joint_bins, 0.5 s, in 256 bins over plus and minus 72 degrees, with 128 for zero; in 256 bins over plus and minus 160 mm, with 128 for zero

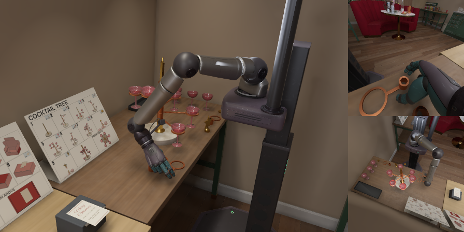R joints -53 82 -24 73 61 79 -123, 300 317 29, -36 -35 -86, -70 71 0, 66, tips 15 6 125, 24 88 125, 7 88 126, -10 40 66, -22 39 60. Torso joints 785. Base. Camera -151 1326 775, 37 -84 -41, -90 -42 6

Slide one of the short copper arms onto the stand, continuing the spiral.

128 128 128 128 128 128 128 153 128 131 128 128 124 128 128 124 128 128 128 128 128 128 128 128 128 128 128
